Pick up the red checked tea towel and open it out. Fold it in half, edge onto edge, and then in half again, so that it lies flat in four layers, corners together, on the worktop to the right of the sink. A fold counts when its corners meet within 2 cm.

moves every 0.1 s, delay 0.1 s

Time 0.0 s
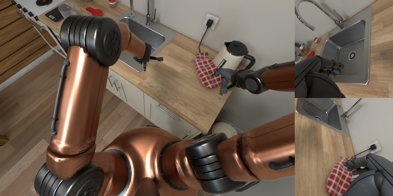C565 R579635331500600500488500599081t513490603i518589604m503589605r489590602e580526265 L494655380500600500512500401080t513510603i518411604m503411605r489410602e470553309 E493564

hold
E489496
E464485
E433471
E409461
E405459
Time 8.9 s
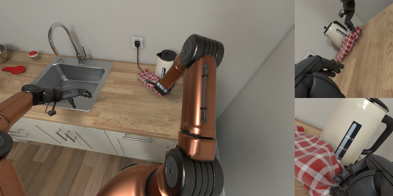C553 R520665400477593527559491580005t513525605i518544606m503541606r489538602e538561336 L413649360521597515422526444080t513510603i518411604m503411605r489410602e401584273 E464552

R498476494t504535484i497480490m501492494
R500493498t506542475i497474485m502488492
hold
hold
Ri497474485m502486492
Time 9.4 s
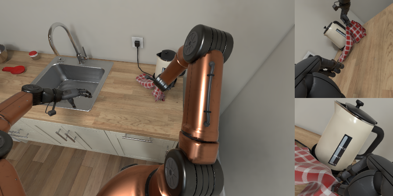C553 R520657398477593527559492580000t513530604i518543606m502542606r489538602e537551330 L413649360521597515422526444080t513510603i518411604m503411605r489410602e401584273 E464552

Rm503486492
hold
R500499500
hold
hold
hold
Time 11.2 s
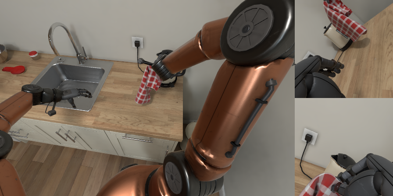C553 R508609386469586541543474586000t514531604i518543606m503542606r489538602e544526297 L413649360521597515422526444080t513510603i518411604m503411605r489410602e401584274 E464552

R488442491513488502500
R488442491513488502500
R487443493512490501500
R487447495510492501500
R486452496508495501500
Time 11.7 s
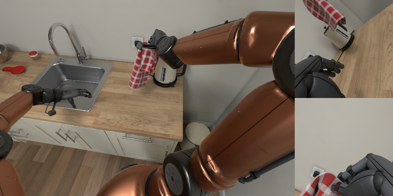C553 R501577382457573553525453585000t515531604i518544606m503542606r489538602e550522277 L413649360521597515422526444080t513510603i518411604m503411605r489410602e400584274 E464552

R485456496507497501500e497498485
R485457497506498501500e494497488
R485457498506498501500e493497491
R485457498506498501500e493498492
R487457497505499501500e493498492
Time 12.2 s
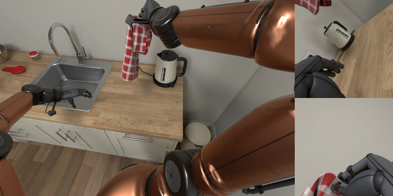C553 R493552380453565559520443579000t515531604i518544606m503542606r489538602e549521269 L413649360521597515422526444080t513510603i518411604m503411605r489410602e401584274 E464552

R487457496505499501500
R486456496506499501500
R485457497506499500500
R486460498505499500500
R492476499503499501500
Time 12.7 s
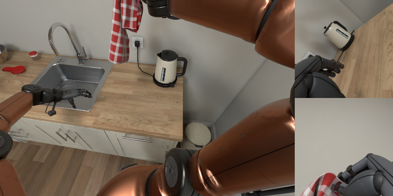C553 R485528379451559565519435573000t515531604i518544606m503542606r489538602e544520266 L413649360521597515422526444080t513510603i518411604m503411605r489410602e401584274 E464552

R498492500
hold
hold
hold
hold
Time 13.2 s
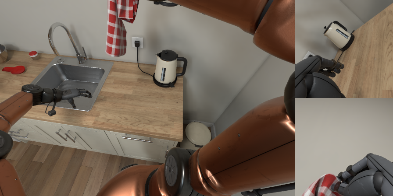C553 R483522379450557566519433572000t515531604i518544606m503542606r489538602e543519266 L413649360521597515422526444080t513510603i518411604m503411605r489410602e400584274 E464552

R500499499
hold
hold
hold
hold
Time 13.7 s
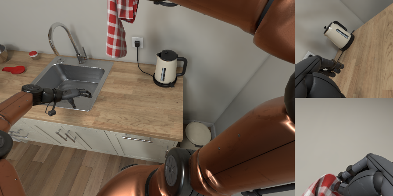C553 R483522379450557566519433572000t515531604i518544606m503542606r489538602e543519266 L413649360521597515422526444080t513510603i518411604m503411605r489410602e401584274 E464552

hold
hold
hold
hold
hold
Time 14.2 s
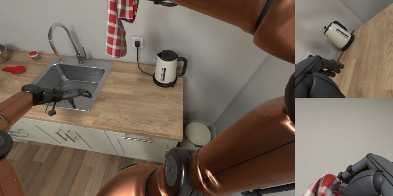C553 R483522379450557566519433572000t515531604i518544606m503542606r489538602e543519266 L413649360521597515422526444080t513510603i518411604m503411605r489410602e401584274 E464552

hold
hold
hold
hold
hold
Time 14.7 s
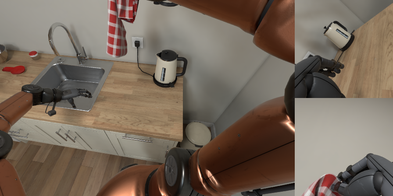C553 R483522379450557566519433572000t515531604i518544606m503542606r489538602e543519266 L413649360521597515422526444080t513510603i518411604m503411605r489410602e401584274 E464552

hold
hold
hold
hold
hold
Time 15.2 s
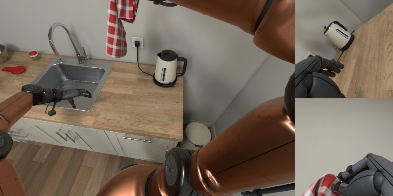C553 R483522379450557566519433572000t515531604i518544606m503542606r489538602e543519266 L413649360521597515422526444080t513510603i518411604m503411605r489410602e401584274 E464552

hold
hold
R501520500
R501541500
R501556500500500500500
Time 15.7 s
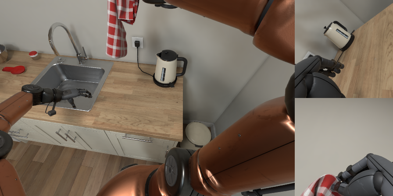C553 R483526379450557566519433572000t515531604i518544606m503542606r489538602e544519266 L413649360521597515422526444080t513510603i518411604m503411605r489410602e401584274 E464552

R502566500
R501543498
R500493498
R500459499
R500450498
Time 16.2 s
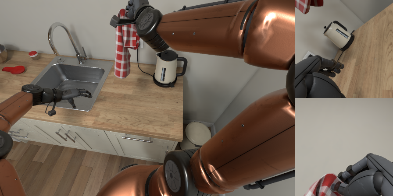C553 R484546379450557566519433572000t515531604i518544606m503542606r489538602e548521270 L413649360521597515422526444080t513510603i518411604m503411605r489410602e401584273 E464552

R500451499
R500466500
R500505500
R500538500
R500549501
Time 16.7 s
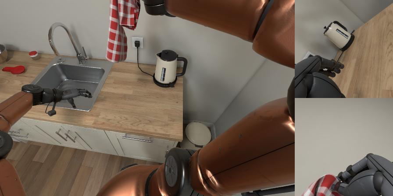C553 R484530379451557566519433572000t515531604i518544606m503542606r489538602e545520266 L413649360521597515422526444080t513510603i518411604m503411605r489410602e401584274 E464552

R500550501
R500536500
R499495500
R498458500
R498444499
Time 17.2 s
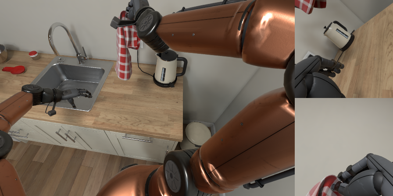C553 R483549379450557566519433572000t515532604i518544606m503542606r489538602e548521272 L413649360521597515422526444080t513510603i518411604m503411605r489410602e401584273 E464552

R497444499e492498491
R497457499
R499476499
R500489499
hold
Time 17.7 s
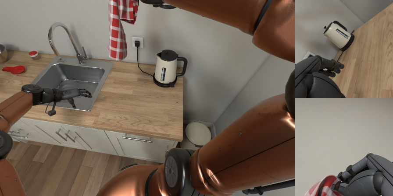C553 R482523379450557566519433572000t515532604i518544606m503542606r489538602e544520268 L413649360521597515422526444080t513510603i518411604m503411605r489410602e401584273 E464552

hold
hold
hold
hold
hold
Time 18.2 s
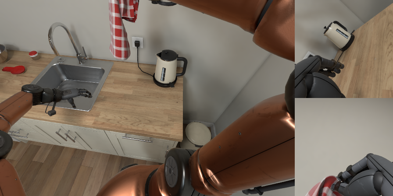C553 R482522379450557566519433572000t515532604i518544606m503542606r489538602e544520268 L413649360521597515422526444080t513510603i518411604m503411605r489410602e401584274 E464552

hold
hold
hold
hold
hold
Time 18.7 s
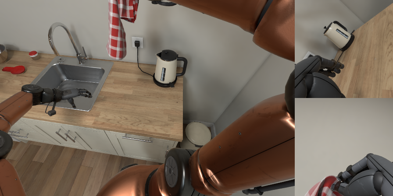C553 R482522379450557566519433572000t515532604i518544606m503542606r489538602e544520268 L413649360521597515422526444080t513510603i518411604m503411605r489410602e401584274 E464552

hold
hold
hold
hold
hold
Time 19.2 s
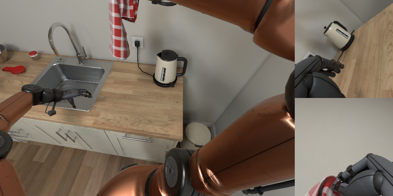C553 R482522379450557566519433572000t515532604i518544606m503542606r489538602e544520268 L413649360521597515422526444080t513510603i518411604m503411605r489410602e401584274 E464552

hold
hold
hold
hold
R496525500497501499500
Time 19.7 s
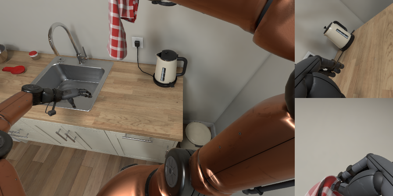C553 R482522379450557566519433572000t515532604i518544606m503542606r489538602e544520268 L413649360521597515422526444080t513510603i518411604m503411605r489410602e401584274 E464552

R490551501493502498500
R487560503492502498500
R487559504492502499500
R487559503491502499500
R487558502491502498500
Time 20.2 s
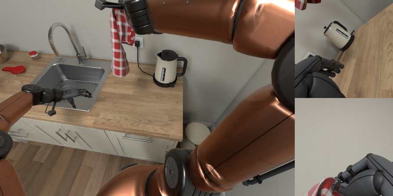C553 R477547380454565560520441578000t515532604i518544606m503542606r489538602e544520275 L413649360521597515422526444080t513510603i518411604m503411605r489410602e401584273 E464552

R488557502492502498500
R489555503492502498500
R488556504491502498500
R487558504491502498500
R488558503492502498500
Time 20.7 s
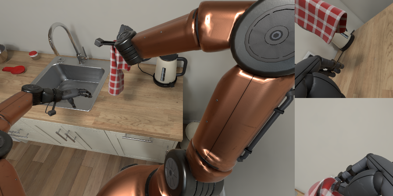C553 R470579382458576550521454586000t515532604i518544606m503542606r489538602e542525295 L413649360521597515422526444080t513510603i518411604m503411605r489410602e401584274 E464552

R491556501492502499500
R500553500492502498500e494521534
R510550500492502497500
R520550501492501497500
R527550500492501497500
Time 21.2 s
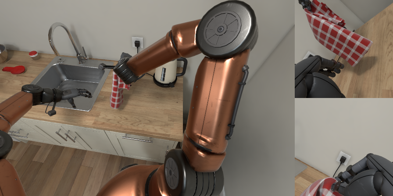C553 R469610382463584540523467592000t515532604i518544606m503542606r489538602e538536315 L413649360521597515422526444080t513510603i518411604m503411605r489410602e401584273 E464552

R533549499492502496500
R536548498491501496500
R535546498491501496500e514518514
R534546497492501496500
R531545497493501496500
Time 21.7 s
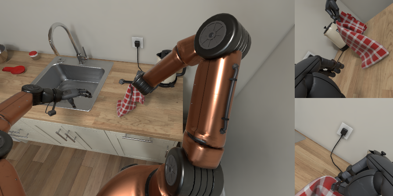C553 R486638381470592526524481595000t515532604i518544606m503542606r489538602e543545324 L413649360521597515422526444080t513510603i518411604m503411605r489410602e401584274 E464552

R529543497493502496500
R526538497493501496500
R523533496494500496500
R521530496495501496500
R518528496496501496500
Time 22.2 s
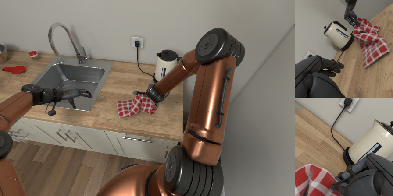C553 R501659379477596515524491597000t515532604i518544606m503542606r489538602e548556331 L413649360521597515422526444080t513510603i518411604m503411605r489410602e401584274 E464552

R518527495496500496500e509517507
R519526495495500497500
R518525496495500497500
R516523496496500496500
R510514498
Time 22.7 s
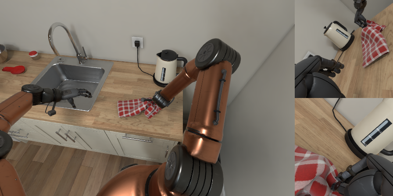C553 R512676377484599505524499597000t515532604i518544606m503542606r489538602e551565335 L413649360521597515422526444080t513510603i518411604m503411605r489410602e400584274 E464552

hold
R501501499
hold
Rt504537477m502486492
Rt502528486i498482491m501493495r500505500
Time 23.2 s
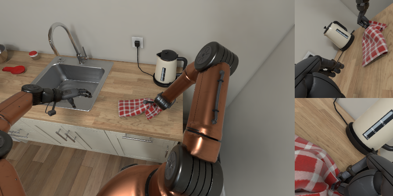C553 R515679376486599504525500597000t515532604i518544606m503542606r489538602e551567336 L413649360521597515422526444080t513510603i518411604m503411605r489410602e401584274 E464552

Rt499507497i499499498m500506499r498515502
Rt498491500i500513500m501510498r499517500
Rt497487501i500513499m500513499r500512500
Rt497485501i500513498m500513499r501508499
Rt498488500i500505499m500507500r501504499
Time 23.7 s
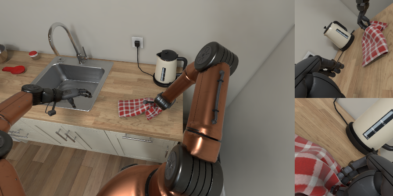C553 R515680376486599504525500597017t513525604i518555605m503554605r488555603e551567336 L413649360521597515422526444080t513510603i518411604m503411605r489410602e401584274 E464552

Rt499492499i500501500m500502500
Rt499495500m500499501
Rt501508499m500500501r500498500
Rt502523496i500494499m500497499
Rt504534489i499486496m500493497
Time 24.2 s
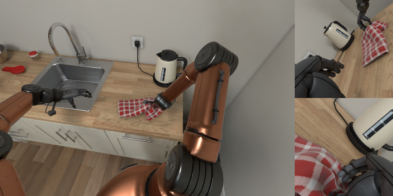C553 R515680376486599504525500597025t512520604i518558605m503558605r489557602e551567336 L413649360521597515422526444080t513510603i518411604m503411605r489410602e401584274 E464552

Rt504530487i499485495m500492497
Rt502513495i500492498r500497500
Rt500503500i500496499m500498500r500496500
Rt500499502i500498500m500500501
Rt499497502i500499500r500497500
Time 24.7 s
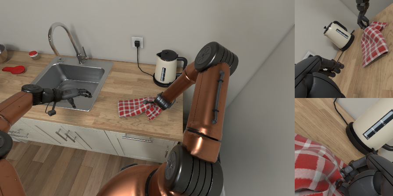C553 R515680376486599504525500597000t514540600i517552604m503553604r489553602e551568336 L413649360521597515422526444080t513510603i518411604m503411605r489410602e401584274 E464552

Rt499496502
Rt500496501r500498500
Rt500496502i500501501m500499501
Rt500496502m500500501
Rt500496501i500502500
Rt500498501i500501500m500499500r500498500
hold
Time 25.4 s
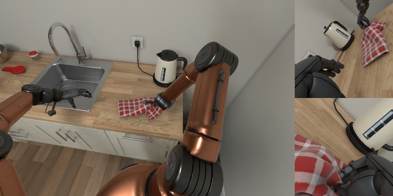C553 R515680376486599504525500597008t513532603i517553605m503553605r489550602e551567336 L413649360521597515422526444080t513510603i518411604m503411605r489410602e401584274 E464552

hold
Rt500499500
R500499500t500504498i500497499m500499499
R500496502t502517493i500489497m500495498
R500495503t504528484i499482493m501491496
Rt505531480i499481491m501490495
Rm501491496
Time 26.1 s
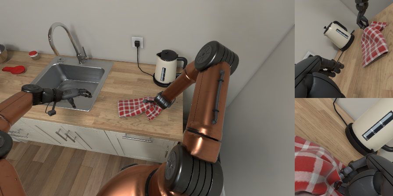C553 R515679377486599504525500597000t514538602i517550604m503550604r489548602e551566336 L413649360521597515422526444080t513510603i518411604m503411605r489410602e401584274 E464552

hold
Ri498481491m500489496r500499500
Rt504529480
Ri498480491
Rt504530480m500489495r500499500
hold
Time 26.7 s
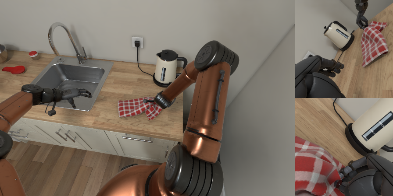C553 R515678377486599504525500597000t514538602i517550604m504550605r489547602e551566336 L413649360521597515422526444080t513510603i518411604m503411605r489410602e401584274 E464552

hold
Ri502479490m501489495r500499500
R500498500
R499493500
R497487500
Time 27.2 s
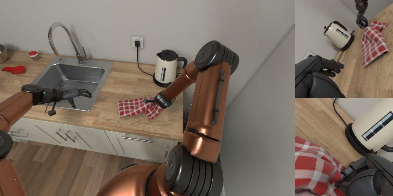C553 R515678377486599504525500597000t513539602i516551605m503550605r489546602e551566335 L413649360521597515422526444080t513510603i518411604m503411605r489410602e401584274 E464552

R496482500
R497478501
R497475502
R496475501
R497484500
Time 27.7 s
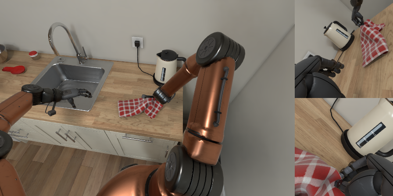C553 R513668377486599504525500597000t514539602i517551605m504550605r489546602e549557331 L413649360521597515422526444080t513510603i518411604m503411605r489410602e401584274 E464552

R499494500
hold
hold
hold
hold
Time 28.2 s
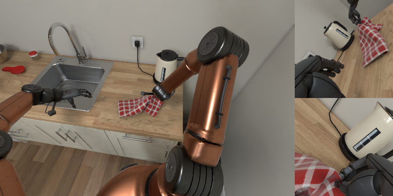C553 R513664377486599504525500597000t514539602i517551605m504550605r489546602e548553329 L413649360521597515422526444080t513510603i518411604m503411605r489410602e401584273 E464552

R495476500504500503500e504486488
R489452500508499505500e505470475
R487443500510499505500
R487443501511499506500
R487444502510499506500
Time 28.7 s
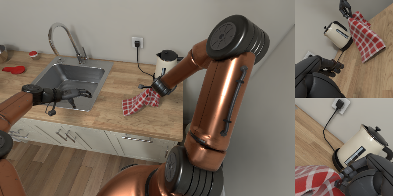C553 R508644379480597516524489597000t514539602i517551605m504550605r489546602e549543320 L413649360521597515422526444080t513510603i518411604m503411605r489410602e401584274 E464552

R487444503510499506500
R485445502510499506500
R484445501510498505500
R484444500510498505500
R485443499510498505500
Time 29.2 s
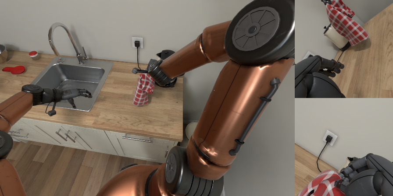C553 R499613380469589533523473594000t514539602i517551605m504550605r489546602e546529301 L413649360521597515422526444080t513510603i518411604m503411605r489410602e401584274 E464552

R484444500510497505500
R483445501510497505500i499478490
R484446501510497505500
R485446501509497505500
R486444500509498505500m500488495
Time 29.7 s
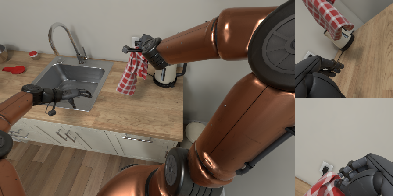C553 R491585381460579546522459589000t515539602i519551605m504550605r489546602e545522284 L413649360521597515422526444080t513510603i518411604m503411605r489410602e401584274 E464552

R488447499510498504500m500488494
R493468499506498503500t503530480
R498490499502499501500m502488494r500499500
Ri497477489
R500500500
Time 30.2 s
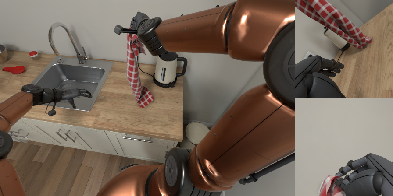C553 R486565381454571554521450584000t515541601i520551605m503546603r489545602e544520276 L413649360521597515422526444080t513510603i518411604m503411605r489410602e401584274 E464552

hold
hold
hold
hold
hold
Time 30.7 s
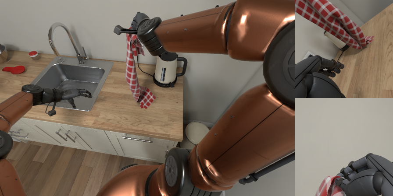C553 R486565381454571554521450584000t515542601i517552605m504546603r489545602e544520276 L413649360521597515422526444080t513510603i518411604m503411605r489410602e401584274 E464552

hold
hold
hold
hold
hold
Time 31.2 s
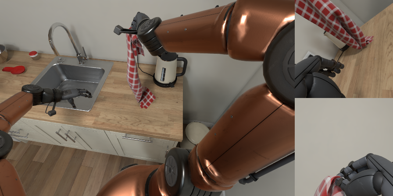C553 R486565381454571554521450584000t515542601i517552605m504546603r489545602e544520276 L413649360521597515422526444080t513510603i518411604m503411605r489410602e401584274 E464552

hold
hold
hold
hold
hold
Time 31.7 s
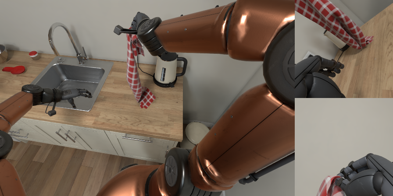C553 R486565381454571554521450584000t515542601i517552605m504546603r489545602e544520276 L413649360521597515422526444080t513510603i518411604m503411605r489410602e401584274 E464552

hold
hold
hold
hold
hold
hold
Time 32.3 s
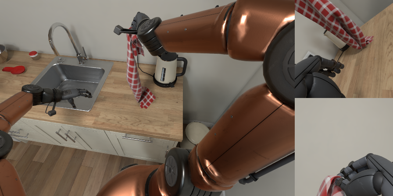C553 R486565381454571554521450584000t515542601i517552605m504546603r489545602e544520276 L413649360521597515422526444080t513510603i518411604m503411605r489410602e401584274 E464552

hold
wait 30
R501480495502500501500e495498485
R502462490504499501500
R502456487505499500500
R502457487505498500500
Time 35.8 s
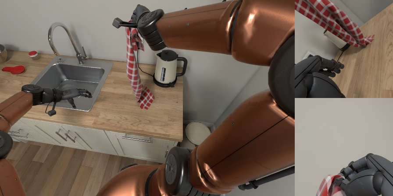C553 R486557379454569556521448582000t515542601i517552606m504546603r489545602e543519270 L413649360521597515422526444080t513510603i518411604m503411605r489410602e401584273 E464552

R502458489505498501500
R503459491505499501500
R503461491504499501500
R502464491504499501500
R499466491504499500500
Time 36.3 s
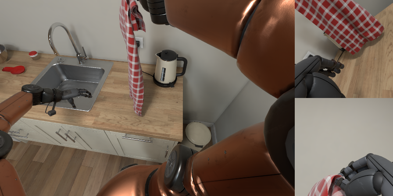C553 R487536374451563560520441578000t516542601i517552606m504546603r489545602e530518254 L413649360521597515422526444080t513510603i518411604m503411605r489410602e400584273 E464552

R501464492504499501500 L500500500
R503467494504499501500e489503495
R504482497e500500498 L502499500
Re502499500
R500499499
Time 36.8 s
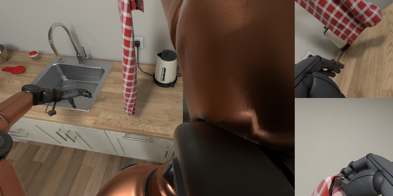C553 R488517370450559564519436574000t516542601i517552606m504546603r489545602e514520248 L413649360521597515422526444080t513510603i518411604m503411605r489410602e401584274 E464552

hold
hold
R501499500
hold
hold
